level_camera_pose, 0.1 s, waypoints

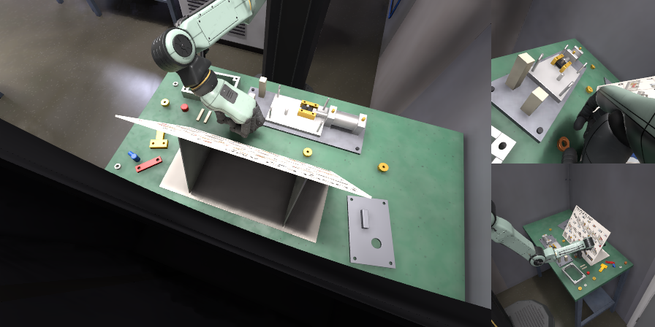R -24 560 358, 1 100 -8, 95 -3 -30, 19, tips 22 28 129, 23 81 130, 8 52 89, -13 49 80. Base. Camera 1405, -1 92 40, 100 1 0
R494640339501600492595497470019t500500500i500500500m500500500r500500500 B500500500

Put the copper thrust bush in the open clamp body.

R494642340500600492595497470020t500501500i500502501 B499500500
